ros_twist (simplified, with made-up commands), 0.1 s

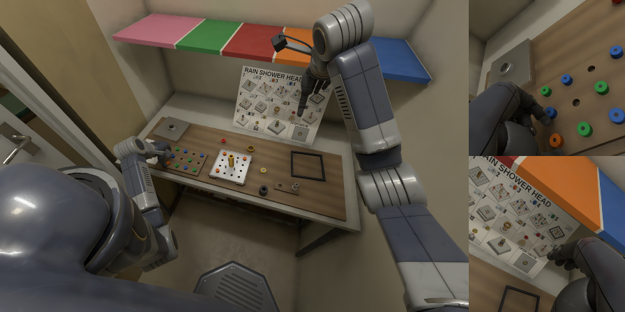R 592 17 372, 0 0 -100, 100 0 0, 96, tips 15 -12 123, 21 106 124, 4 106 125, -13 107 122, -28 104 102. L 418 481 48, -1 0 -100, -97 -26 1, 18, tips 15 -23 124, 15 -70 126, 7 -43 74, -10 -40 66, -21 -39 60. Camera 103 31 689, 56 23 -80, 39 -92 0

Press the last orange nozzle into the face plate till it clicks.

right_twist: {linear: {x: 0.000, y: 0.000, z: 0.000}, angular: {x: 0.00, y: 0.00, z: 0.00}}
right_gripper: {position: 0.096}
right_thumb: {thumb_x: 0.000, thumb_y: 0.000, thumb_z: 0.000}
right_index: {index_x: 0.000, index_y: 0.000, index_z: 0.000}
right_middle: {middle_x: 0.000, middle_y: 0.000, middle_z: 0.000}
right_ring: {ring_x: 0.000, ring_y: 0.000, ring_z: 0.000}
right_little: {little_x: 0.000, little_y: 0.000, little_z: 0.000}
left_twist: {linear: {x: -0.004, y: -0.001, z: -0.020}, angular: {x: 0.00, y: 0.00, z: 0.00}}
left_gripper: {position: 0.018}
left_thumb: {thumb_x: 0.000, thumb_y: 0.000, thumb_z: 0.000}
left_index: {index_x: 0.000, index_y: 0.000, index_z: 0.000}
left_middle: {middle_x: 0.000, middle_y: 0.000, middle_z: 0.000}
left_ring: {ring_x: 0.000, ring_y: 0.000, ring_z: 0.000}
left_little: {little_x: 0.000, little_y: 0.000, little_z: 0.000}
